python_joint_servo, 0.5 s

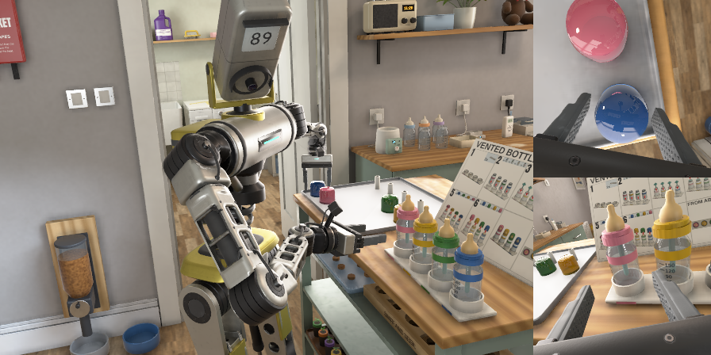R joints 43 22 -101 119 -42 -47 -96, 309 137 98, 56 81 -14, 82 -57 0, 70. L joints 101 144 -109 81 -88 84 -134, -44 624 37, 7 -20 -98, -95 -31 0, 74. Torso joints 486. Base. Camera 647 -977 598, -47 83 -28, 88 48 -6
right.servo_j([0.751, 0.384, -1.766, 2.078, -0.734, -0.824, -1.677])
right.gripper.move(0.070)
left.servo_j([1.755, 2.520, -1.899, 1.415, -1.532, 1.473, -2.344])
left.gripper.move(0.074)
torso.move(0.486)
base.move(0.000, 0.000, 0.000)

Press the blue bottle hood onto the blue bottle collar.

right.servo_j([0.751, 0.384, -1.765, 2.078, -0.733, -0.825, -1.677])
left.servo_j([1.751, 2.512, -1.916, 1.406, -1.524, 1.455, -2.348])
left.gripper.move(0.034)
